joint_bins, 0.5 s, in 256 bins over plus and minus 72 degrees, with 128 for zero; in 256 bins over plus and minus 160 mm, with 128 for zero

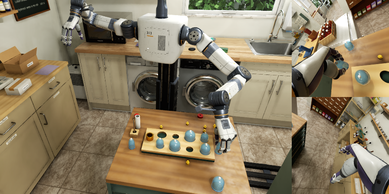R joints 73 101 -36 124 -83 85 -153, 378 -420 433, 0 0 -100, 100 0 0, 96, tips 15 -12 123, 21 106 124, 4 106 125, -13 107 122, -28 104 102. L joints 20 57 -19 96 30 -74 54, 560 489 104, 1 1 -100, -81 -58 -1, 25, tips 15 -27 124, 24 -67 125, 6 -68 125, -9 -41 58, -21 -41 52. Torso joints 840. Base. Camera 1286 469 818, -75 -36 -55, -42 91 -2

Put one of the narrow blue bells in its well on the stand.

128 128 128 128 128 128 128 255 128 128 128 128 128 128 128 128 128 128 128 128 128 128 128 138 113 118 146 115 101 141 28 128 128 128 128 128 128 128 128 128 127 127 127 128 128 128 128 128 128 128
